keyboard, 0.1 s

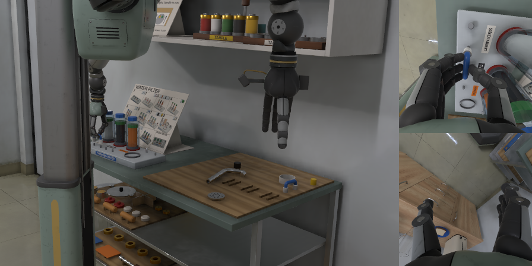R 184 251 1058, 0 100 0, 5 0 100, 126, tips 0 -75 145, 23 74 147, 0 74 147, -23 74 147. L -447 522 2108, -3 100 -2, 68 4 73, 6, tips 0 13 145, 23 -11 146, 0 -10 147, -23 -10 147. Base. Camera 614, 1 23 97, 100 -2 0

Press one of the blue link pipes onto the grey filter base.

L> f1 w1 x6
